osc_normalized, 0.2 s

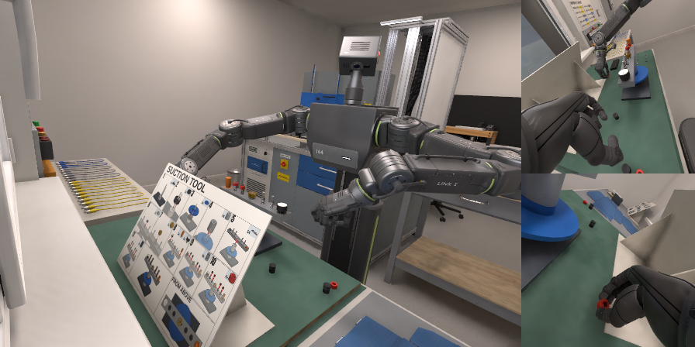R 606 -155 850, 0 0 -100, 23 97 0, 12, tips 12 25 105, 20 48 105, 5 51 105, -8 34 52, -18 33 47. L 440 211 982, -21 -15 -96, -57 82 0, 17, tips 14 -19 90, 14 -60 92, 5 -37 62, -8 -34 55, -18 -33 50. Base. Camera 998 533 1273, -66 -70 -27, -74 67 8

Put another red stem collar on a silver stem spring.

[-0.003, 0.003, 0.006, 0.000, 0.000, 0.000, 1.00, 0.000, 0.000, 0.000, 0.000, 0.000, 0.000, 0.000, 0.000, 0.000, 0.000, 0.000, 0.000, 0.000, 0.000, 0.000, 0.000, 0.000, 0.000, 0.000, 0.000, 0.000, 0.57, 0.000, 0.000, 0.000, 0.000, 0.000, 0.000, 0.000, 0.000, 0.000, 0.000, 0.000, 0.000, 0.000, 0.000, 0.000, 0.000, 0.000, 0.000]
